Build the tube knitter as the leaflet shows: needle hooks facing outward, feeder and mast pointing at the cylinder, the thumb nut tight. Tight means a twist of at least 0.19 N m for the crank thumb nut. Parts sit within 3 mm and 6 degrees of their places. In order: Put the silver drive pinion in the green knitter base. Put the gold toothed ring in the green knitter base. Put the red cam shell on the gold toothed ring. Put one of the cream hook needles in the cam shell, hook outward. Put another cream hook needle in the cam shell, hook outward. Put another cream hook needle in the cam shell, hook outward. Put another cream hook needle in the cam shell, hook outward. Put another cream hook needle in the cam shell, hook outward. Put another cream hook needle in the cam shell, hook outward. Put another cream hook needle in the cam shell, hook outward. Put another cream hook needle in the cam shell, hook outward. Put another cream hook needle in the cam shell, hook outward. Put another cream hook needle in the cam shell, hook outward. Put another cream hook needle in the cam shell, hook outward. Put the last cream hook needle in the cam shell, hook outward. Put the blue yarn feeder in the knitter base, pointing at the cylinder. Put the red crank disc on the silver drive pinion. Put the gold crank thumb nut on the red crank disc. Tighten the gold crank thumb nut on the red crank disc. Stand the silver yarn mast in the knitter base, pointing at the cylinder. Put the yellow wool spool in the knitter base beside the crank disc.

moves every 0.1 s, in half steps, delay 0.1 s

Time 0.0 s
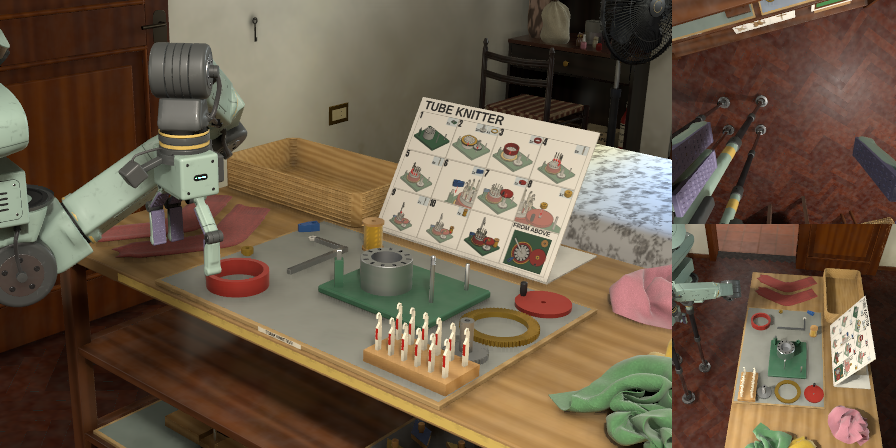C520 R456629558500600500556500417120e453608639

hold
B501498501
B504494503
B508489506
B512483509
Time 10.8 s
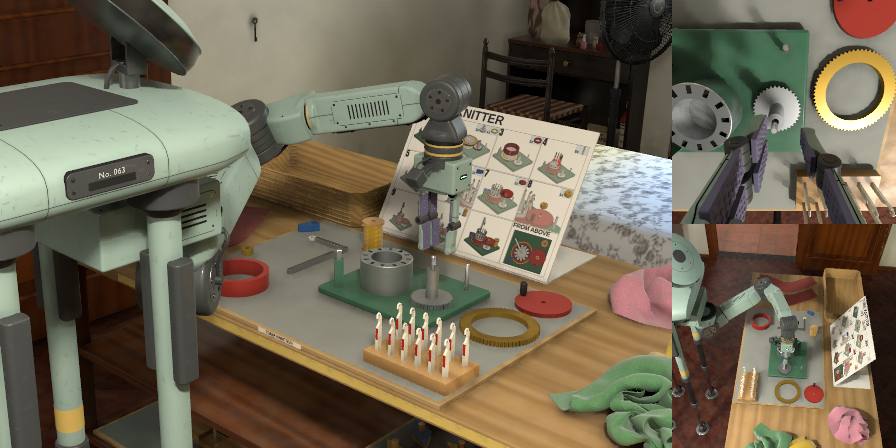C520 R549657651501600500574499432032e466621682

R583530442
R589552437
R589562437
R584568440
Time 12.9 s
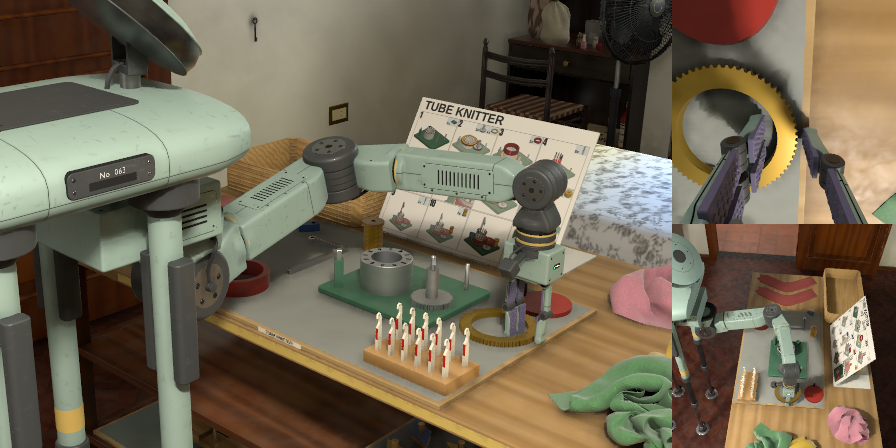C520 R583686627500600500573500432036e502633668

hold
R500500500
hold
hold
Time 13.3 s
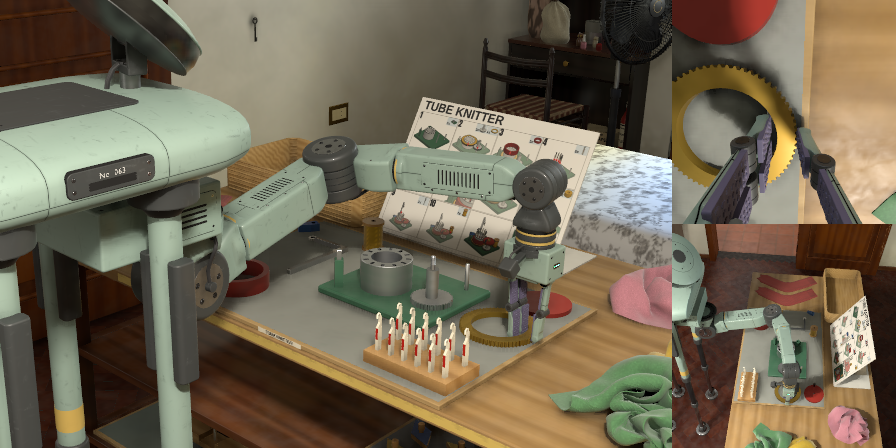C520 R583686627500600500574500432023e502633668

hold
hold
hold
hold
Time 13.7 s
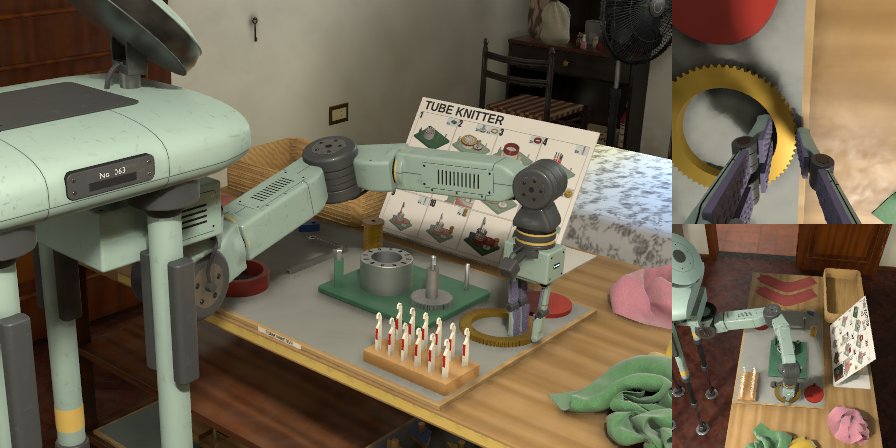C520 R583686627500600500574500432022e502633668

hold
R500464500
R497424501
R489390507
R475380517
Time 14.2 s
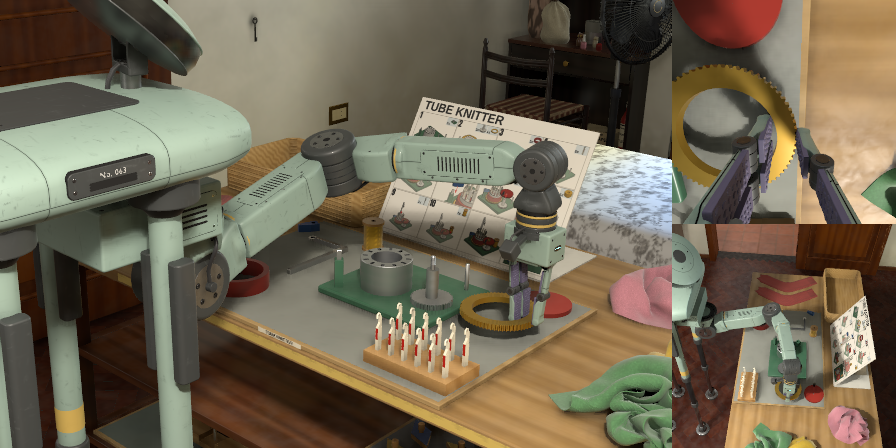C520 R582676627500600500573500432022e502629667

R451394538
R426418555
R407444570
R398466575
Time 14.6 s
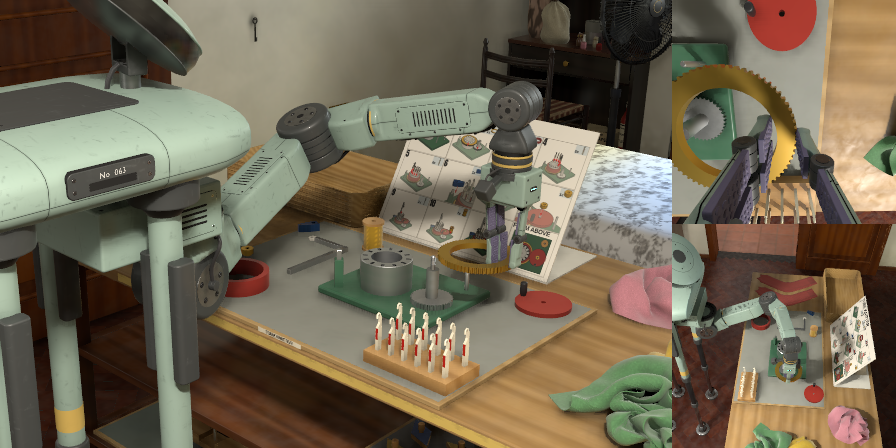C520 R570656636501600500574499432022e492619670

R396486576
R396500576e391506541
R396516575e388516538
R404532571e396528532
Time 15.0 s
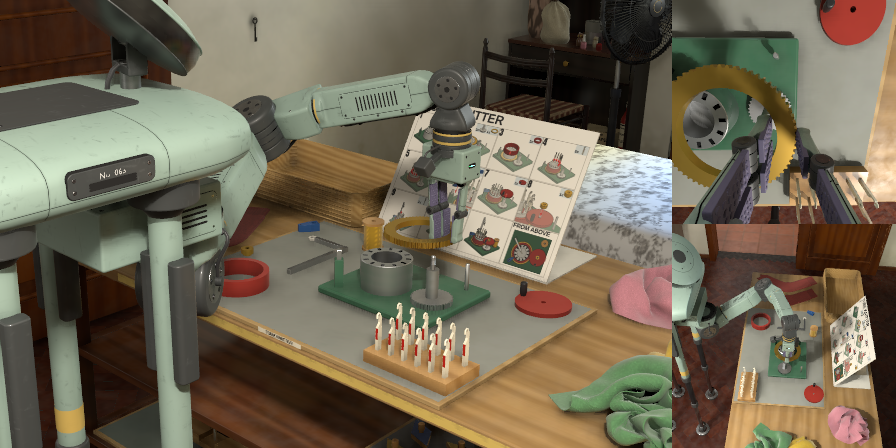C520 R548653653501600500573499432022e469619680

R435554550
R469564523
R492544506
R498516499
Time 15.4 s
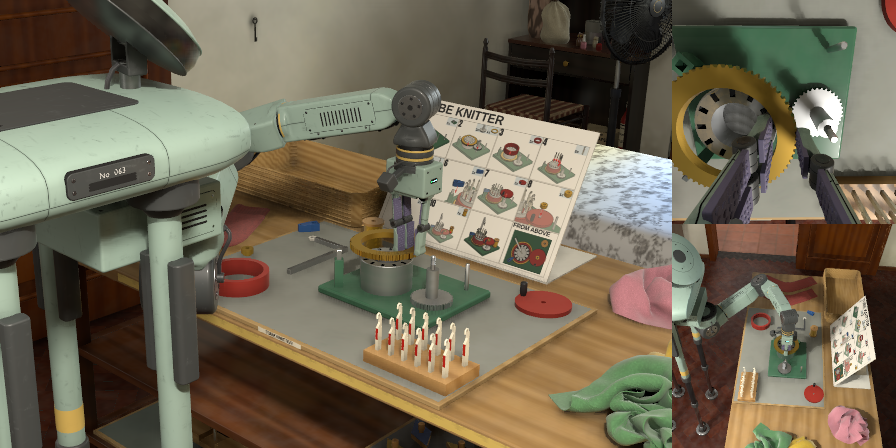C520 R536664662500600500573500432022e453626686

hold
hold
hold
R500502500
R500508500502500501500
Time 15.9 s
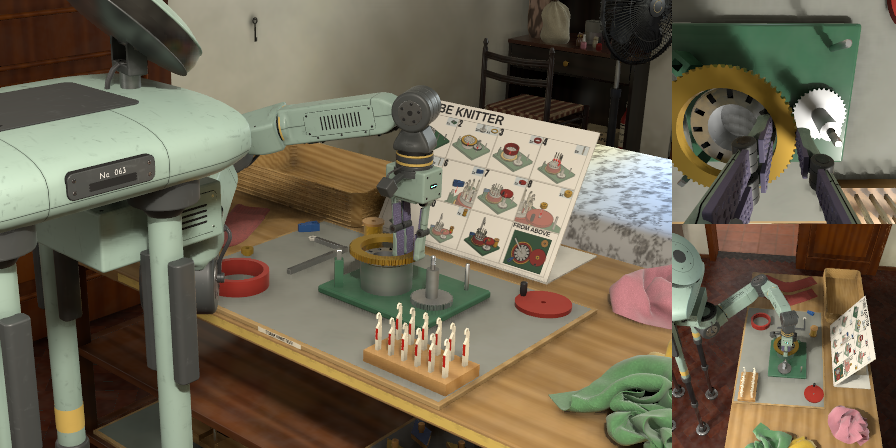C520 R536665662500600500574500432022e452627686

R500510500503500503500
R500510500
R500506500
R498506499
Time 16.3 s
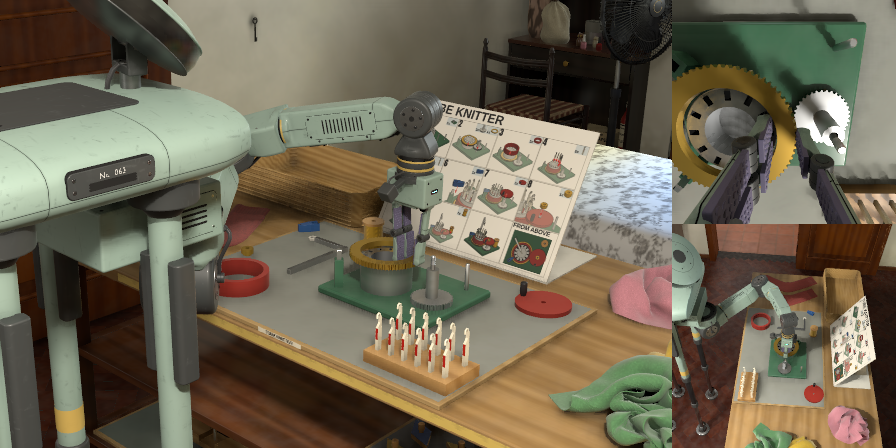C520 R537668662499600501573501432022e453628686

R498506499
R500504500
hold
hold
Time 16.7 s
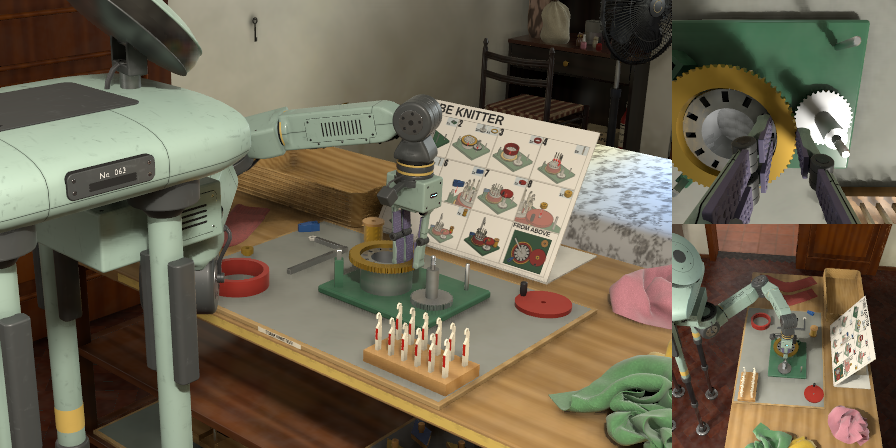C520 R536669662499600501573501432022e453628687

R500498500501500498500
R497498501494500492500
R495496502487500487500
R494496504484500484500
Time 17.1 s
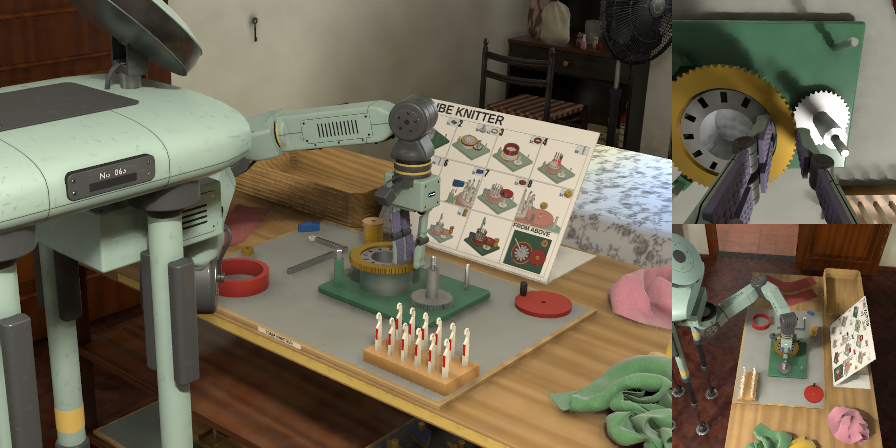C520 R536669662504600498573496432022e451630687

R497496503486500485500
R497498503491500490500
R497498501494500494500
hold
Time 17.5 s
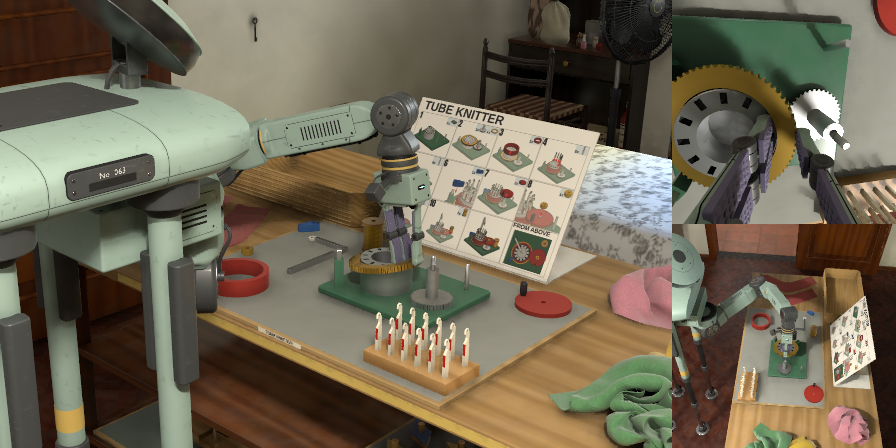C520 R536668662513598488572483433022e444636689

hold
R499500502499500497515
R499500502499500497510
hold
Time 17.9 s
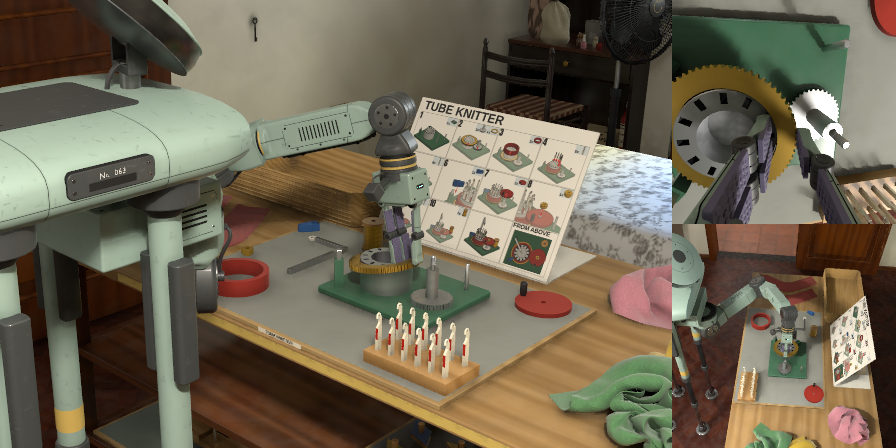C520 R536668662514598487572481433025e443637689

hold
hold
hold
R500470500
R500438500
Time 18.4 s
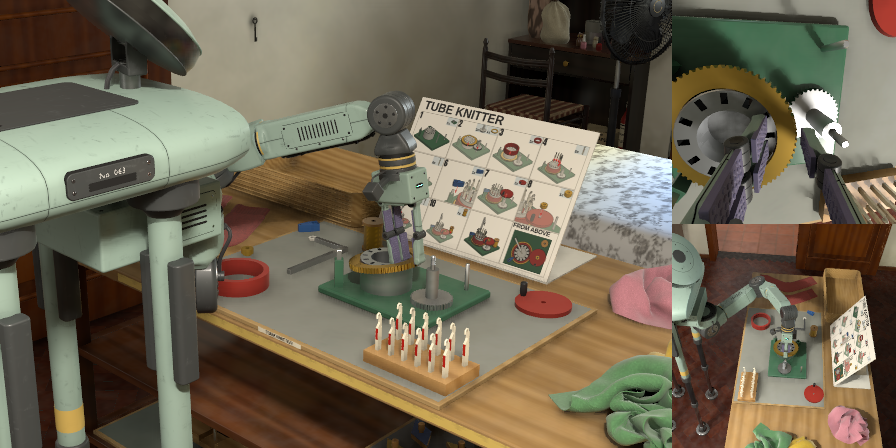C520 R535668662515598487572481433032e443637689

R501428498500498500500
R500436500499490502540
R500452500501470503540
R500464500504448506540
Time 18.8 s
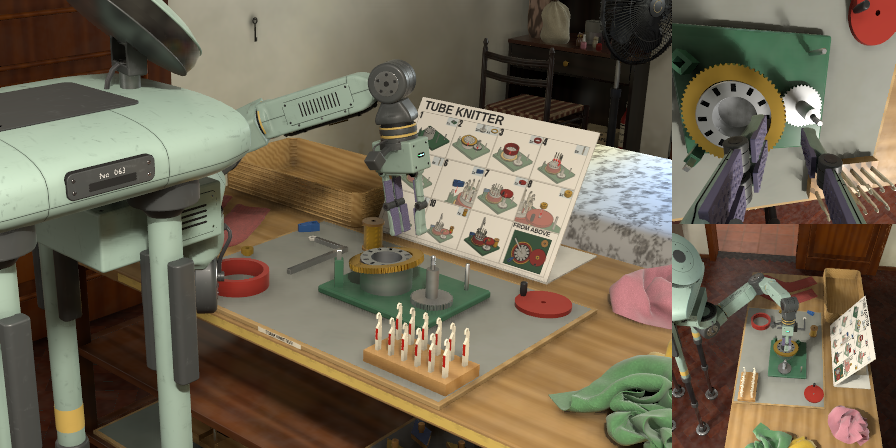C520 R535653663515598488576481438035e445630687

R497468501504436508540
R497468501504432508540e494434473
R497468501502432507540e495436471
R496472501501430509540e505456479
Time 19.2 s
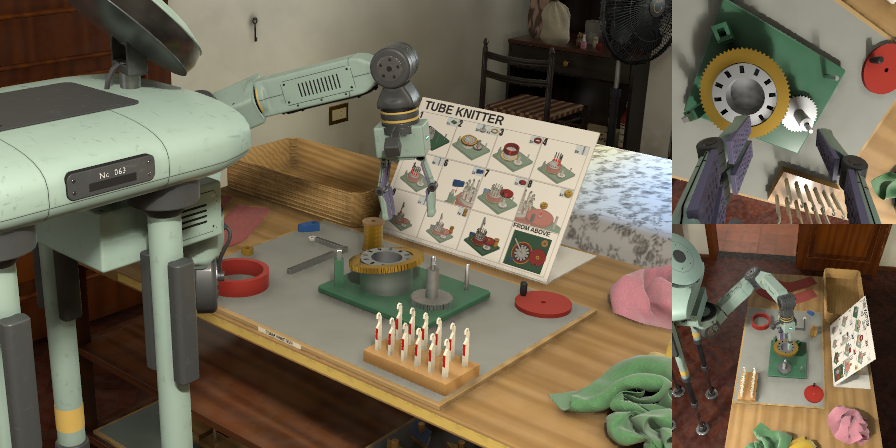C520 R535646663513599498597487479067e444618683

R496496501499430508540e511484493
R497522501497430508540
R497536501497430508500e511510506
R497534501497430508500e511512506
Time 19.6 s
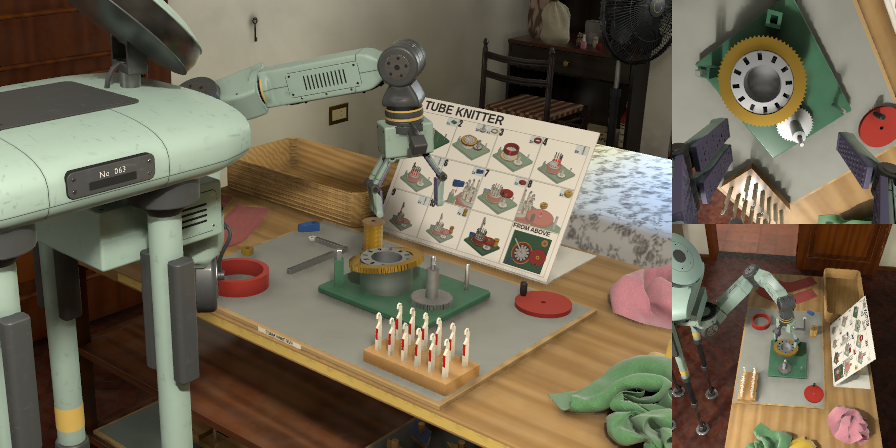C520 R534647663507600502595493530102e445611680

R498534499496432507500e508504501
R498534499496440507500e508516507
R498540499497460503500e508528513
R500550500499482502500e501530515
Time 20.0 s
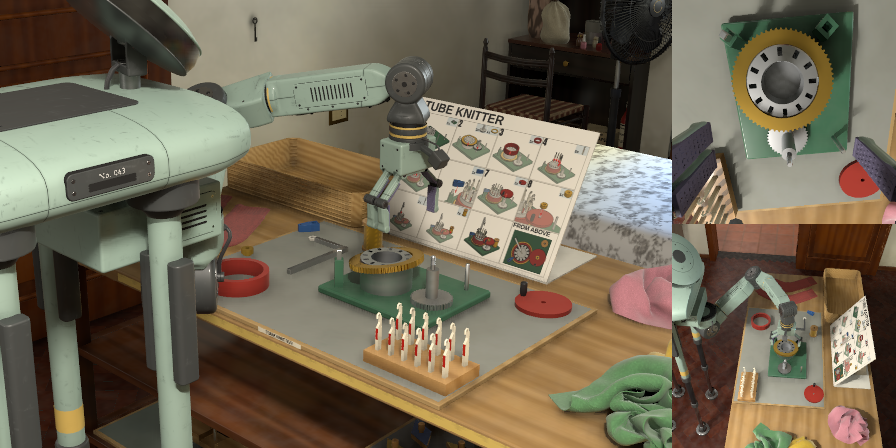C520 R534654663501600501571499570120e447614681

R500564500500494500500e495528513
R500568500
R500546500
hold
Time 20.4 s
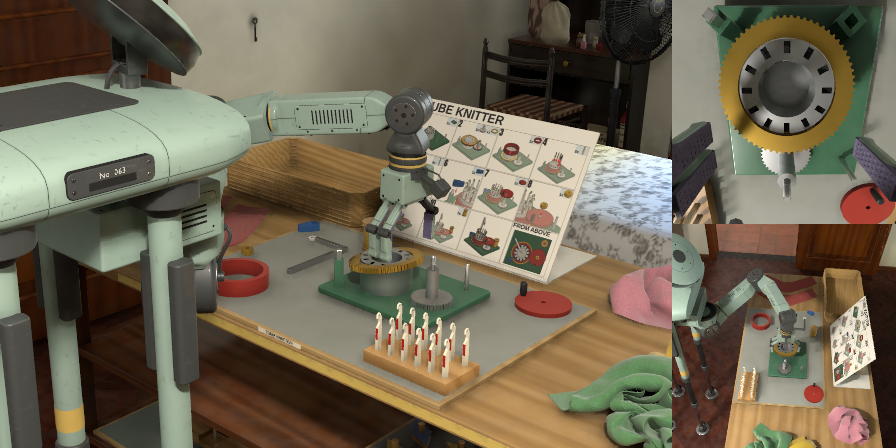C520 R534668663501600501568499573120e447620684

hold
hold
R499514502
R500530500499500502500
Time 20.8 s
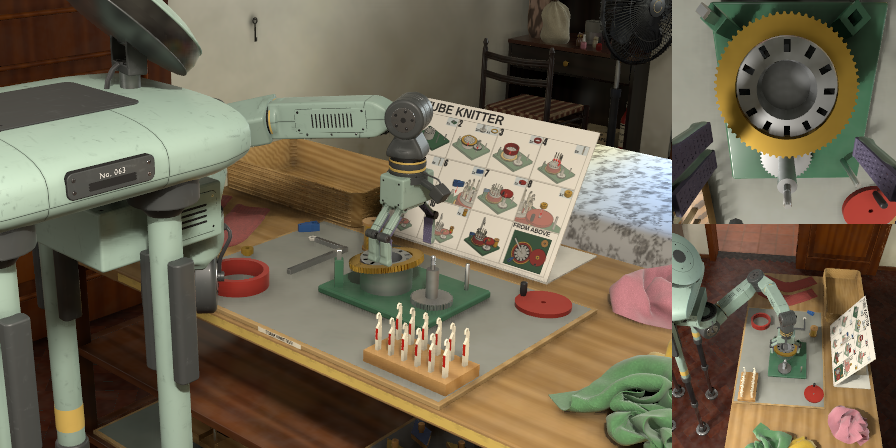C520 R534668663501600501568499573120e447621684

R500532500
R500524500
R500514500
hold
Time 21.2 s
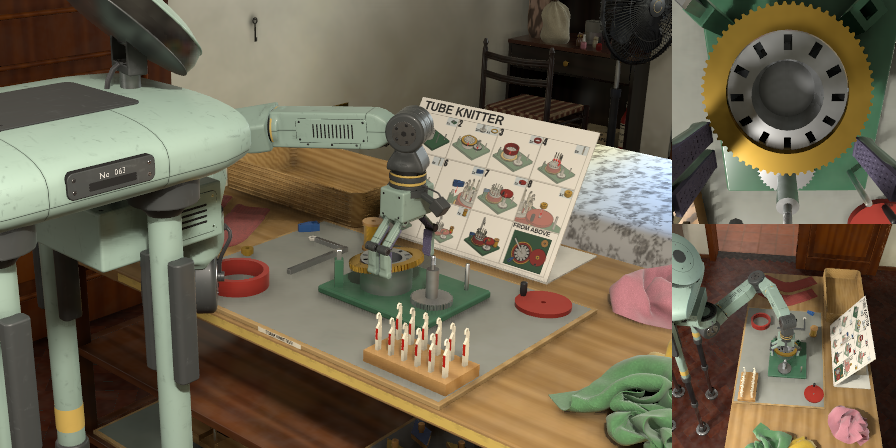C520 R534675663500600500568500573120e447624685

hold
R500498500500500500490
hold
R500500500
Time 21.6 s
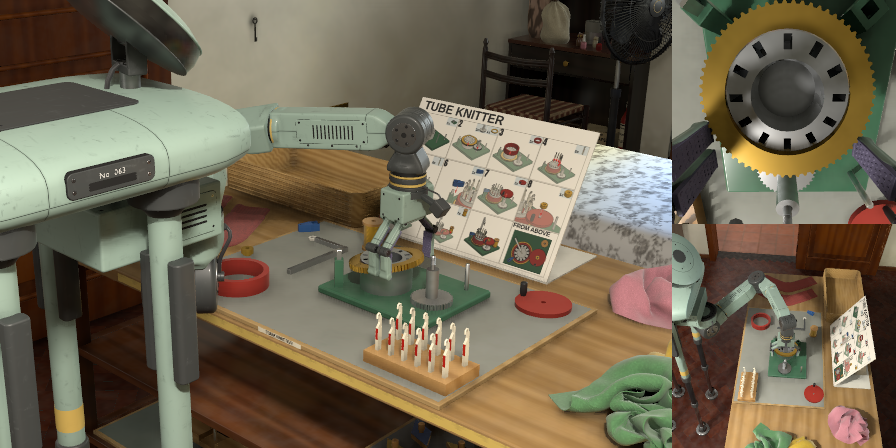C520 R534675663500600500568500573117e447624685

hold
hold
R499500502500500500494
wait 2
R501514503
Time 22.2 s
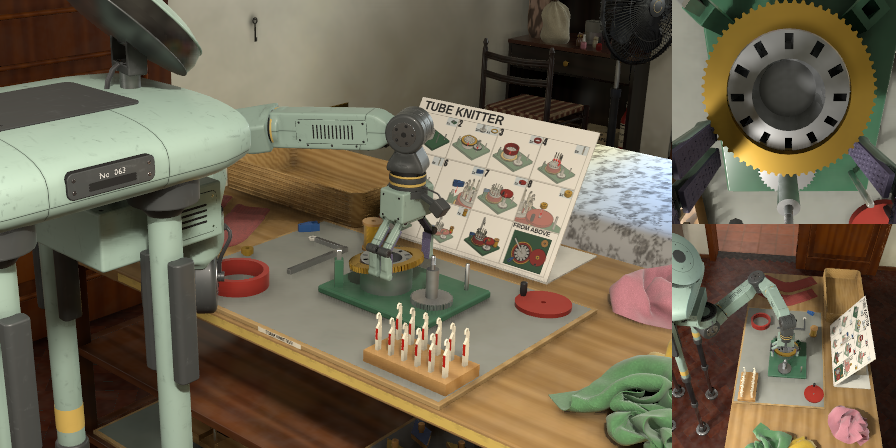C520 R534675663500600500568500573115e447624685

R501528503
R499534502
R499532504
R499532504
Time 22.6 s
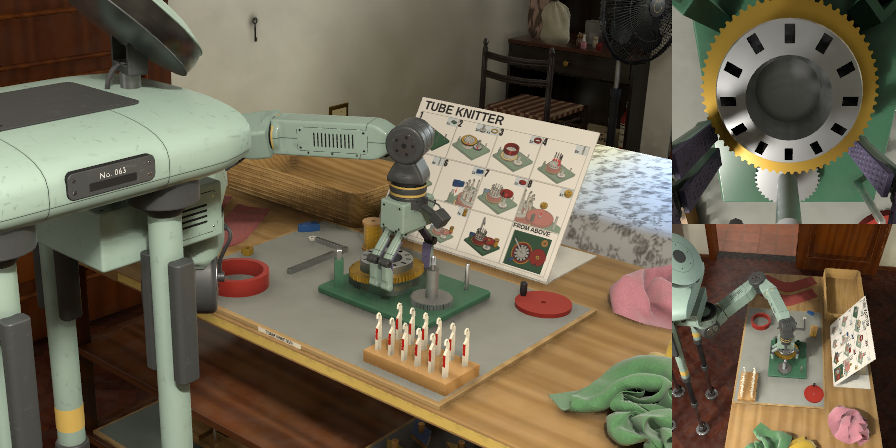C520 R534680662500600500568500573114e447626686

R499530504
R499524504500500500500
R497518503500500500514
hold
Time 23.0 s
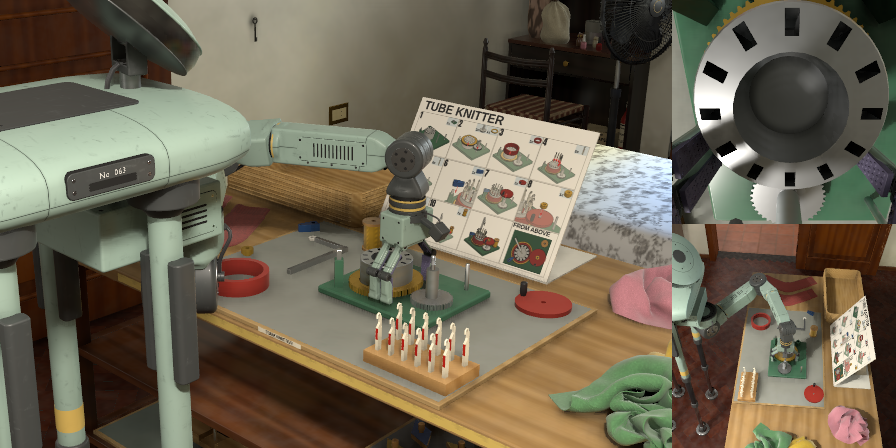C520 R534686663500600500568500573114e447629687

hold
hold
hold
hold
R500468500
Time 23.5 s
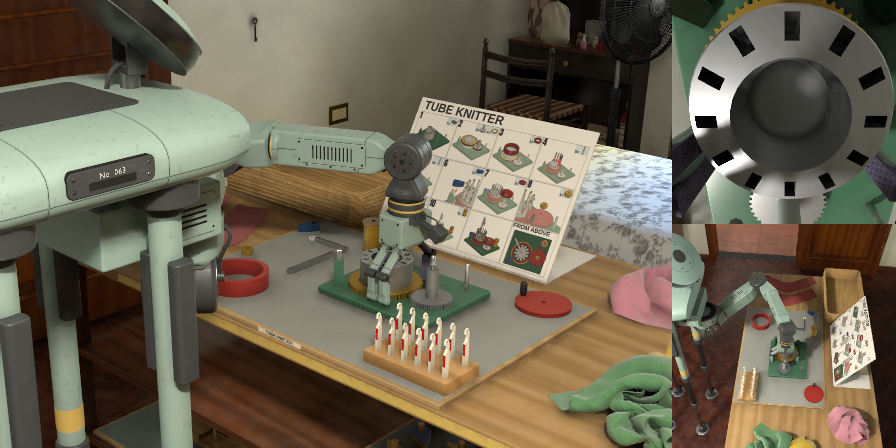C520 R534686663500600500568500573120e447629687

R497434501
R484408503
R466404507
R429432516
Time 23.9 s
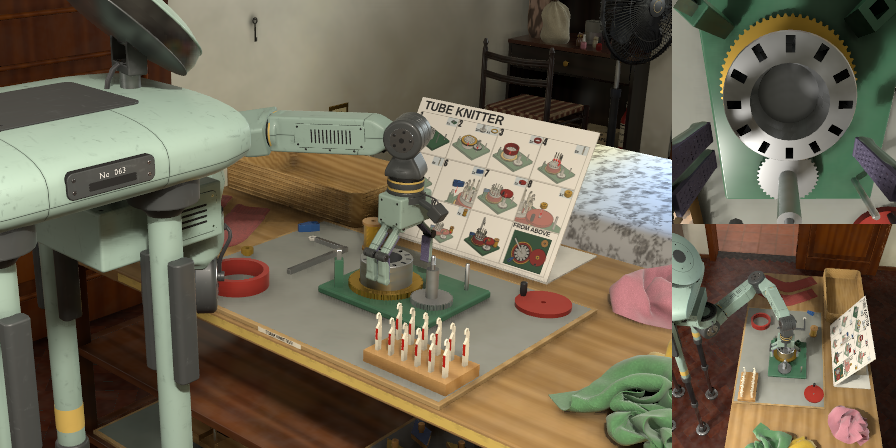C520 R532674663500600500568500573120e445624685

R395468523
R378496528
R374510529
R376518528
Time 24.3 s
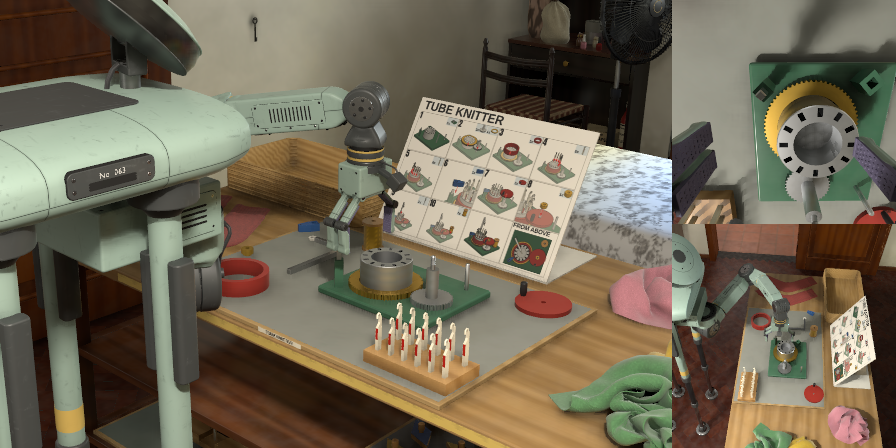C520 R513665668501600500568499573120e425623683

R376522528e372516448
R379528526e376512435
R377532526e378502416
R383538526e393516417
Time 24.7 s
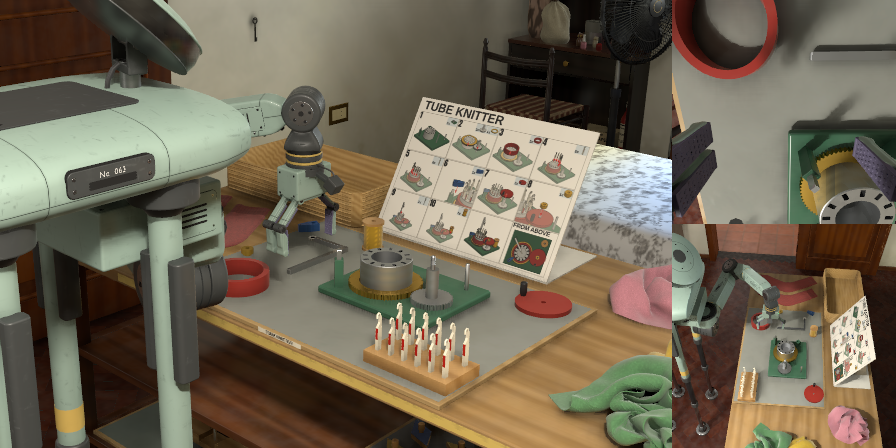C520 R486670674501600500568499573120e398628673

R388542525e406518415
R409546520e427512424
R436544514e453512446
R468528506
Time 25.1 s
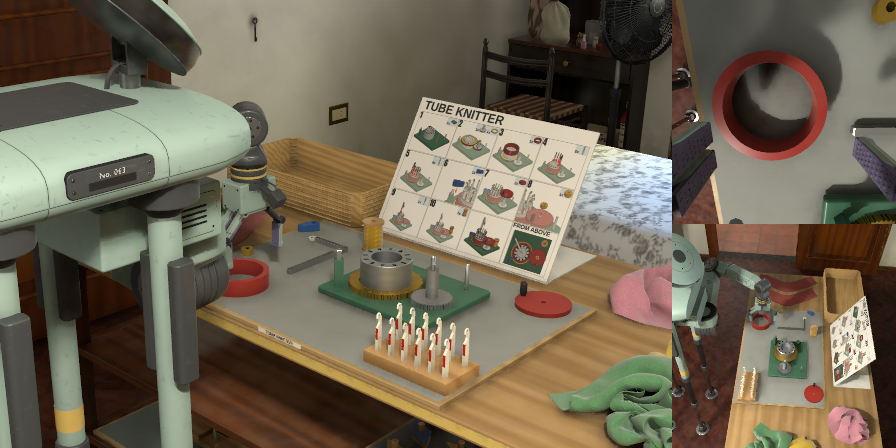C520 R463678679501600500568499573120e377632655

R489510502
hold
hold
R501506498
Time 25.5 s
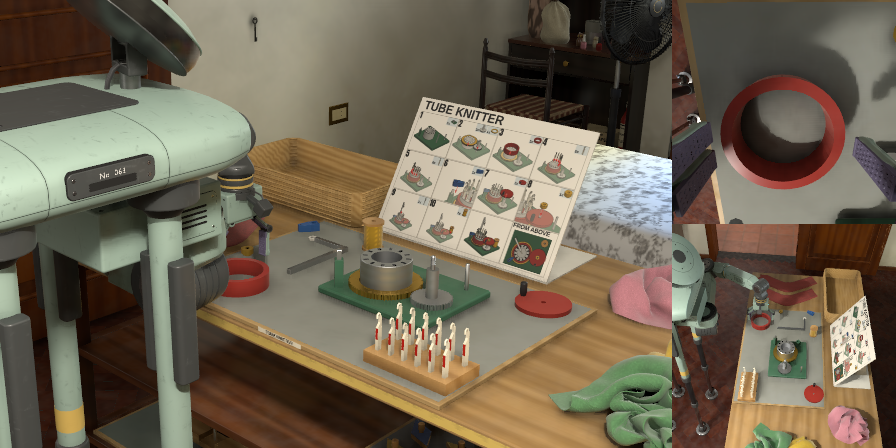C520 R459682680500600500568500573120e374633651

R501514498
R500526500
R500532500
R500528500
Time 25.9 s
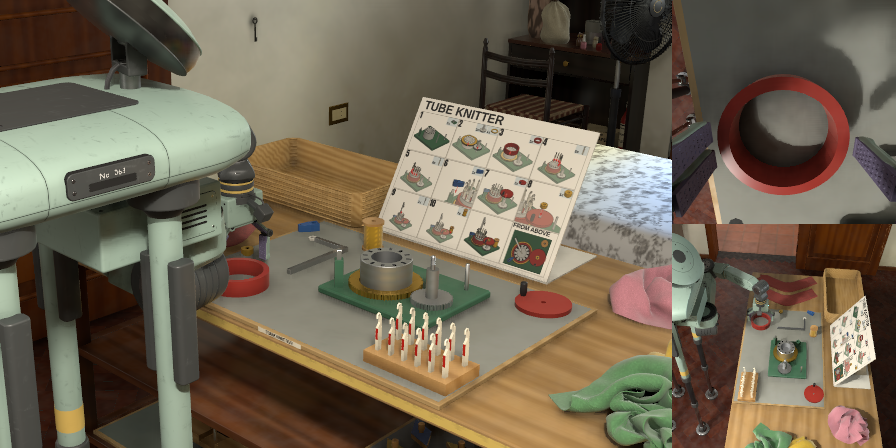C520 R459685680500600500568500573120e374635652

R500520500
hold
hold
R500500500
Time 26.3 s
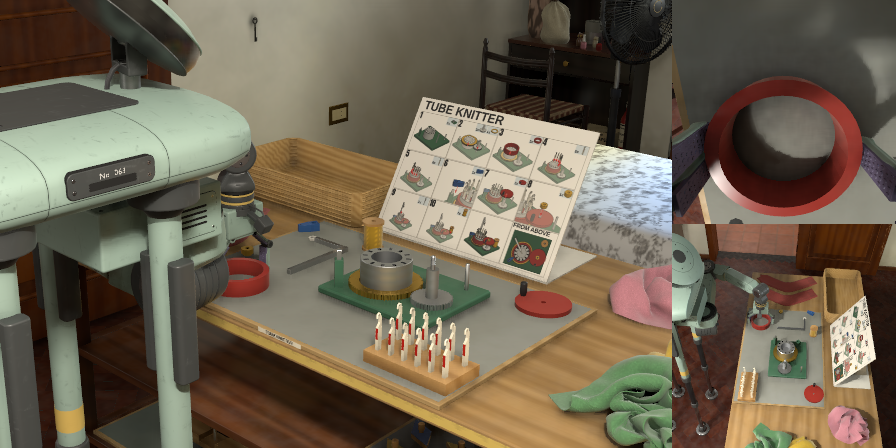C520 R459689680500600500568500573120e374637652

R500500500500500500460
R500500500500500500460
R500500500500500500460
R500500500500500500460
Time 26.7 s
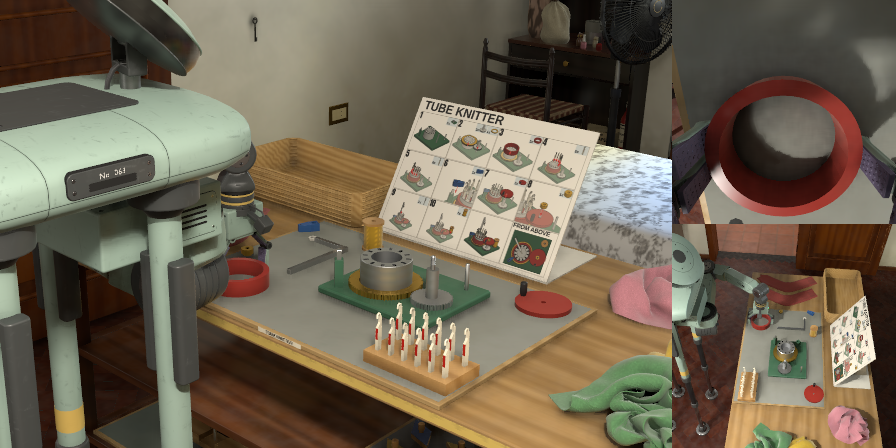C520 R459689680500600500568500573115e374637652

R500500500500500500490
R500500500500500500490
R500500500500500500490
hold
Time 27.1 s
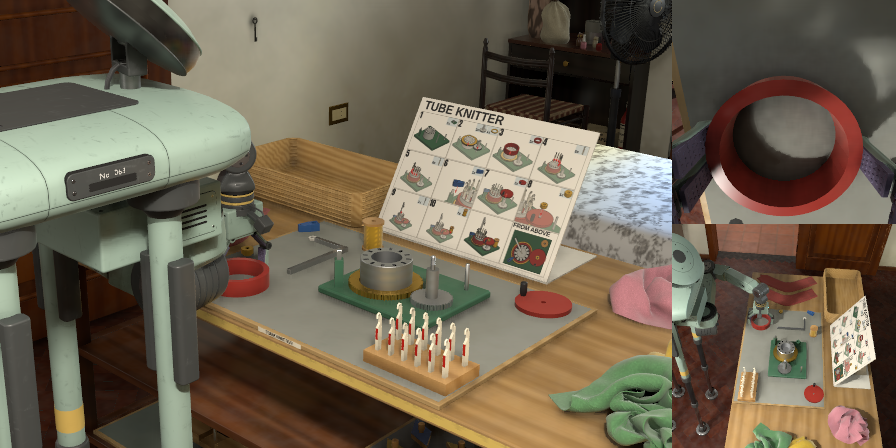C520 R459689680500600500568500573114e374637652

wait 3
R500466500
R506430500
R535410497
R568412492
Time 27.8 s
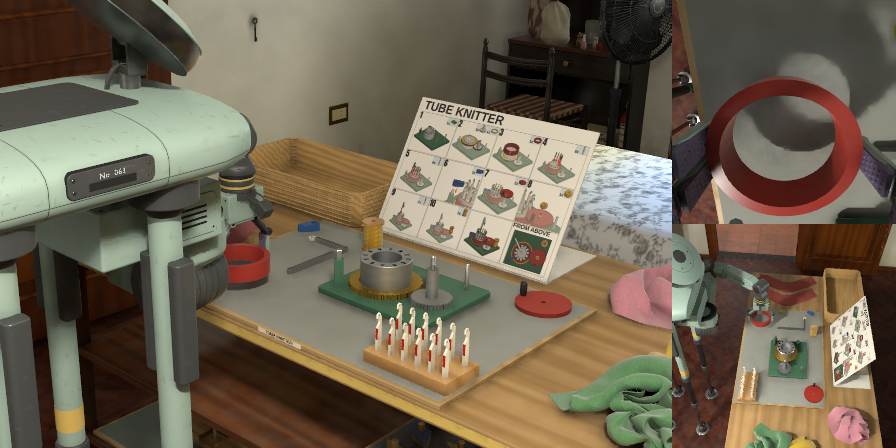C520 R460680680500600500568500573114e374633652

R597426489
R611444485
R622458484
R626468484e613478572
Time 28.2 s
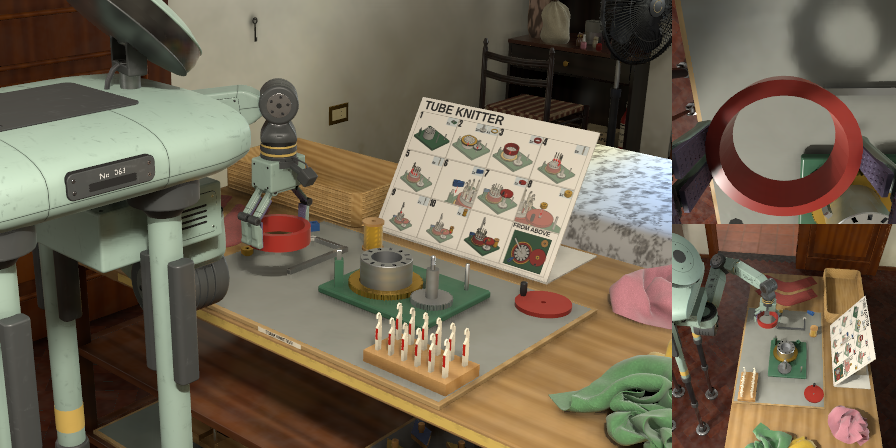C520 R481665677499600500568501573114e391620663

R626480484e618490568
R626488484e624508563
R624500483e624510551
R623514485
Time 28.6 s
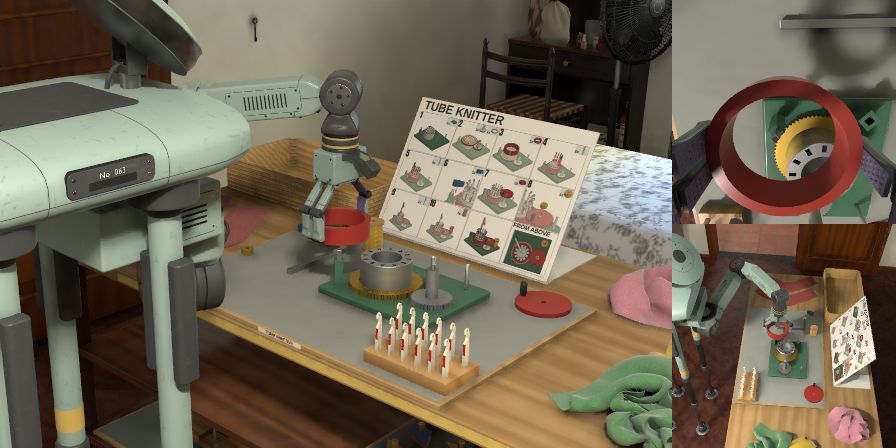C520 R508661673499600499568501573114e416616677

R597532489
R564544492
R528532497
hold
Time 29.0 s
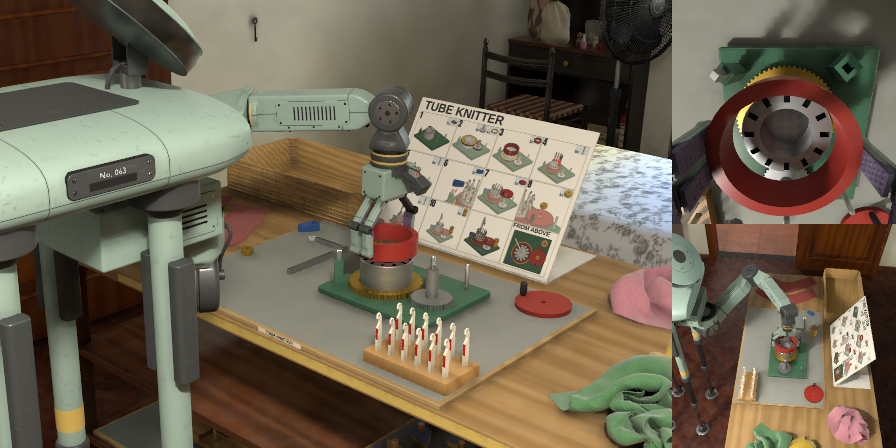C520 R527668670499600500568501573114e437618682

hold
hold
R499500502
hold
hold
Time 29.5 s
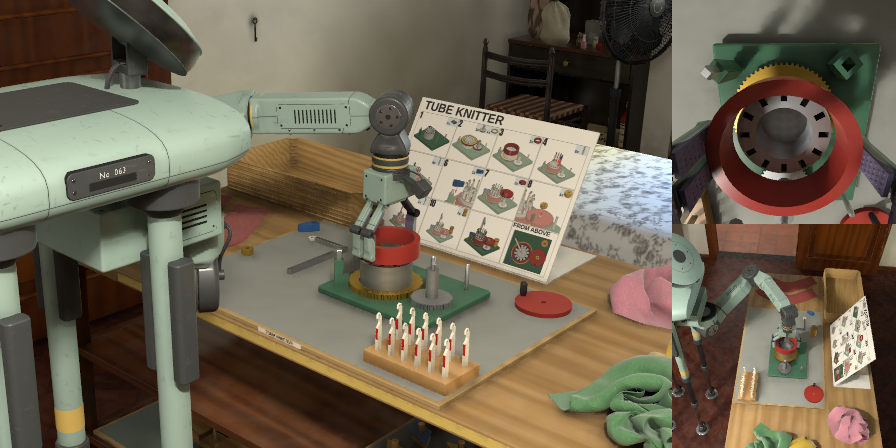C520 R527669671500600500568500573114e438618683

R499500502
hold
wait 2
R500500500
R499504497
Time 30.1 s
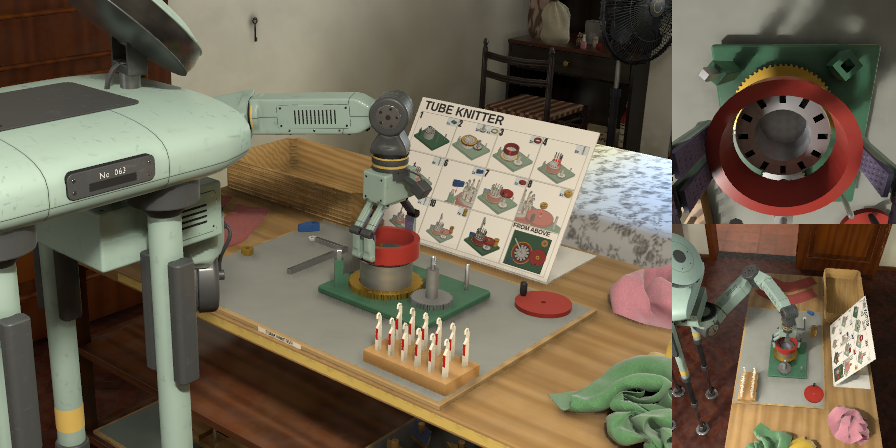C520 R527669671500600500568500573114e438619683

R499508497
R500508500
R500506500
R500506500
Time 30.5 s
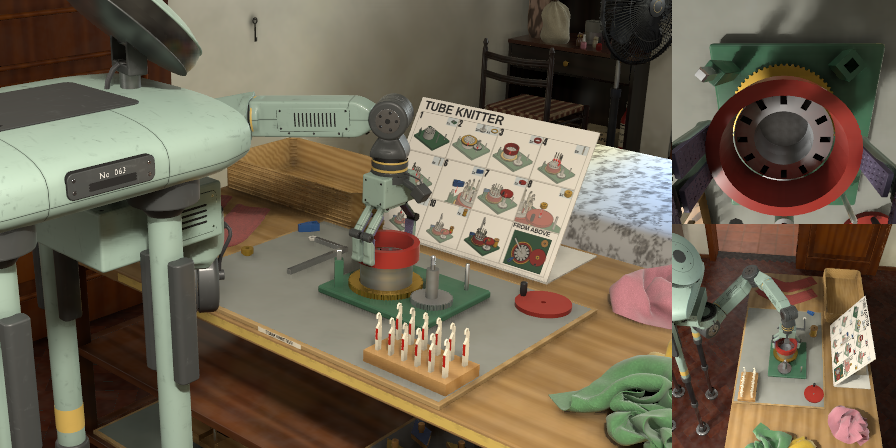C520 R527671671500600500568500573114e438619683

R500506500
hold
hold
hold
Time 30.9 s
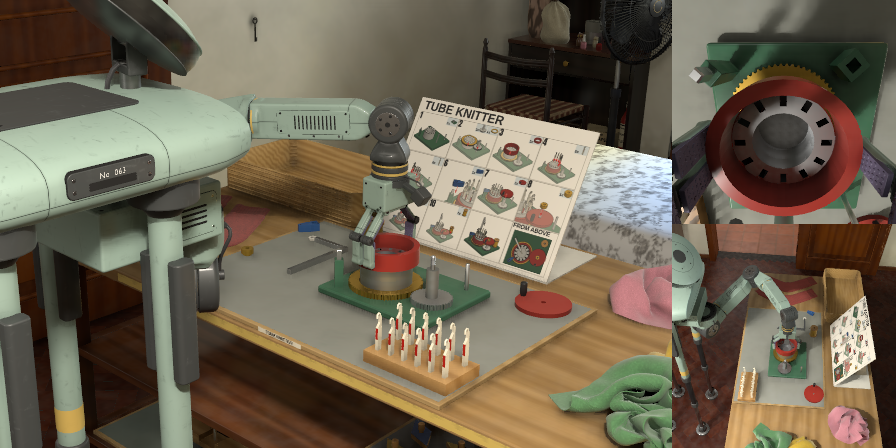C520 R527672671500600500568500573114e438620683

hold
hold
R499496497
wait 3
R500516500
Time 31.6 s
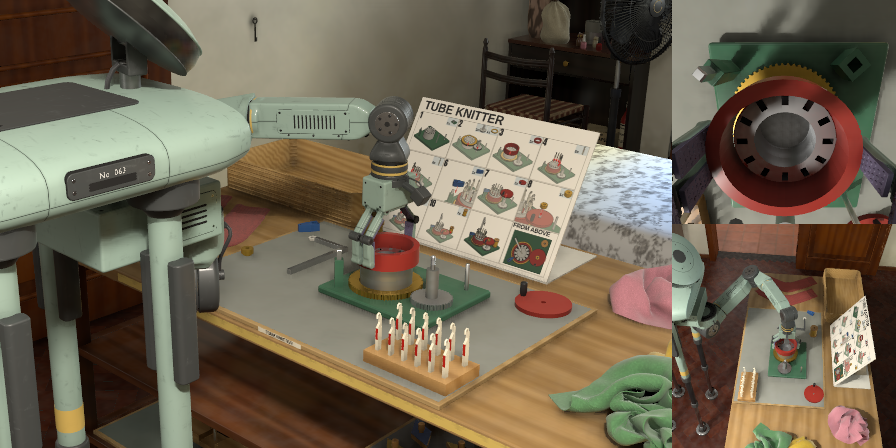C520 R526672670500600500568500573114e437620683

R500534500
R500542500
R500538500
R500524500
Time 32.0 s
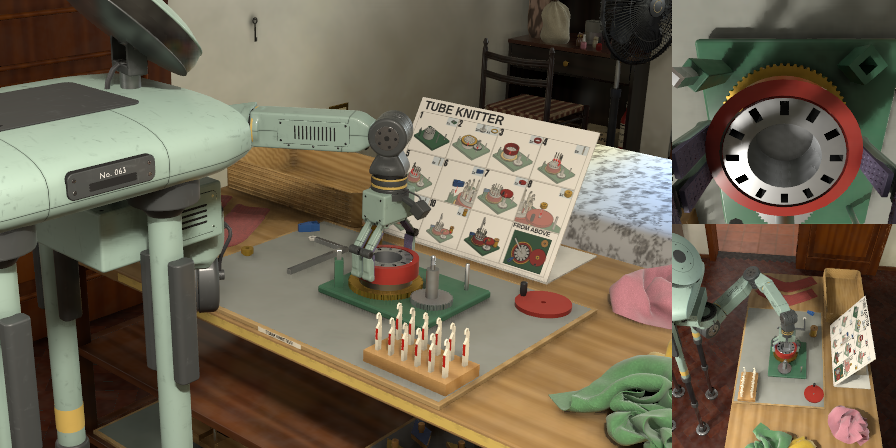C520 R526679671500600500568500573114e437622684

R500516500500500500514
hold
hold
hold
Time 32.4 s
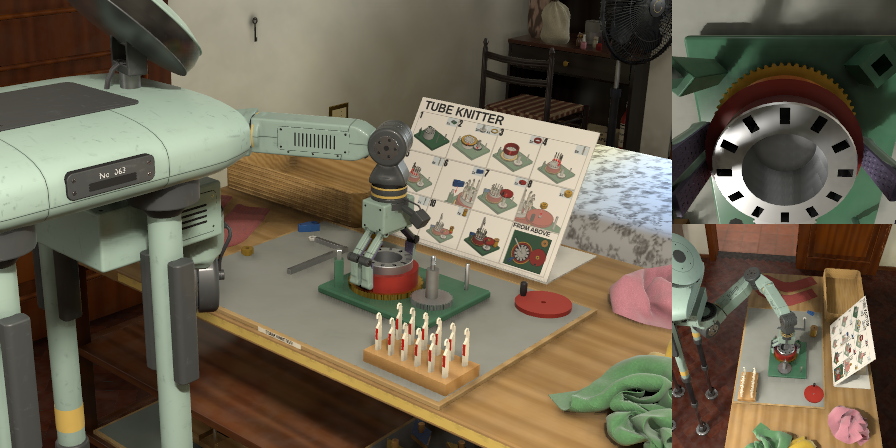C520 R526682670500600500568500573120e437624685

R500500500
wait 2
R500472500
R500438500
R500404500
R499392497500502500500
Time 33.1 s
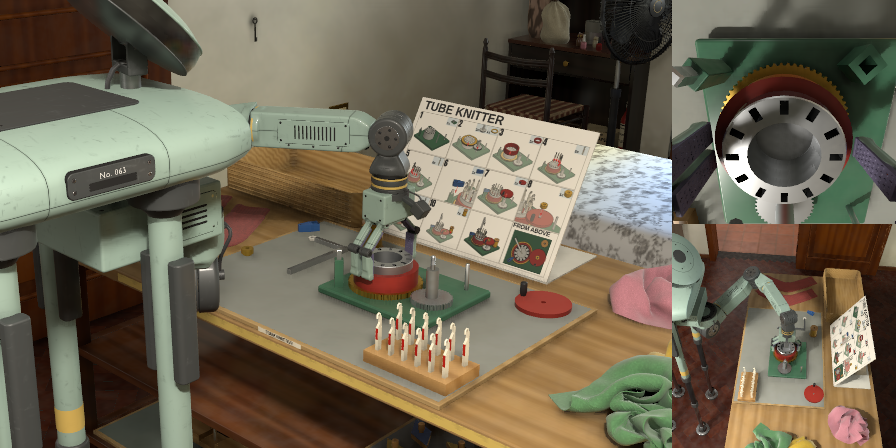C520 R527676671500600500568500573120e437621684

R501396484500514500500
R501414465500528500460
R502432444500542500460
R503448429499554502460
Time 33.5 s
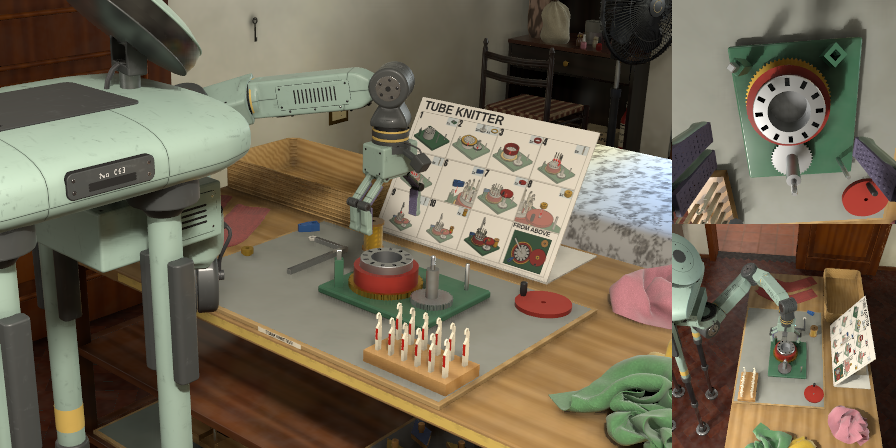C520 R527655667500600500575500566120e439613681

R504458421499560502460
R503462417500562500460
R502470412500560500460
R502480412500558500460
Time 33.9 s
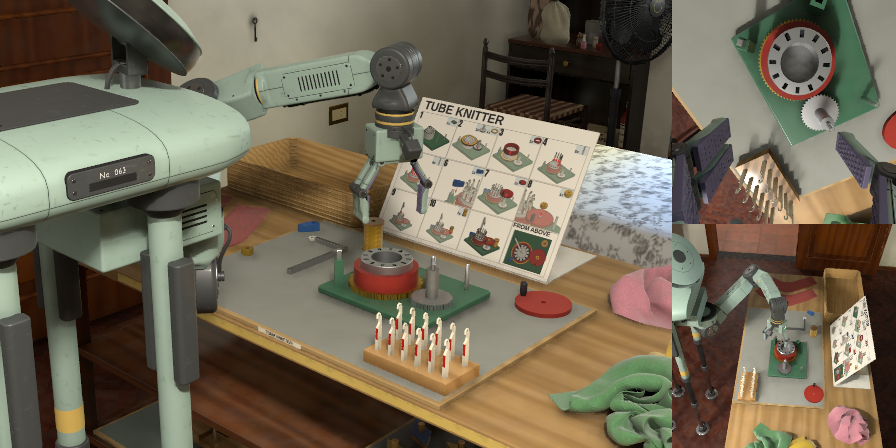C520 R527644650500600500596500529092e446612680

R503490410499560502460
R503502410499560502460
R504520415497560501460e556510498
R504538421498560499460
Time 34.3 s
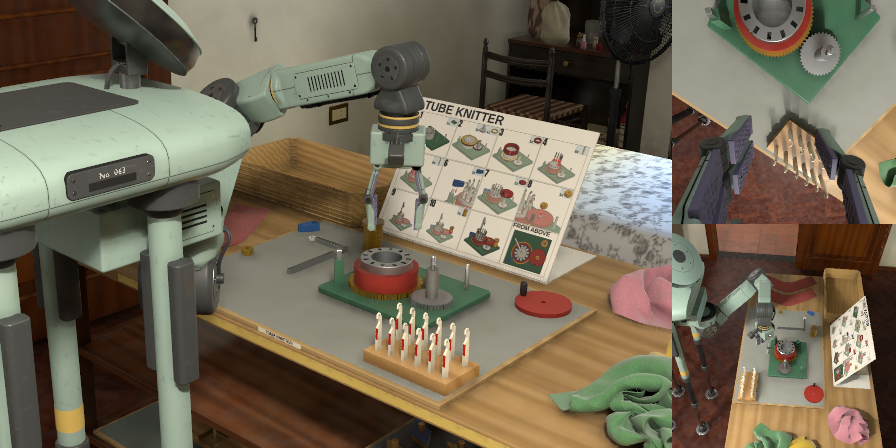C520 R527642631500600501599500485055e458612679

R502558437498558499467
R502574452500558500500
R501580471500546500500
R499574485498532499500
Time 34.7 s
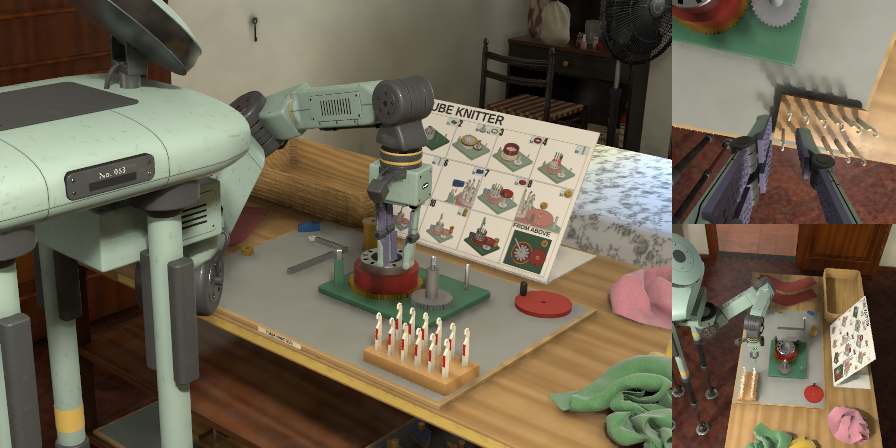C520 R528654617500600501583500444019e469619680

R498548493498516499500
R500516500
hold
hold
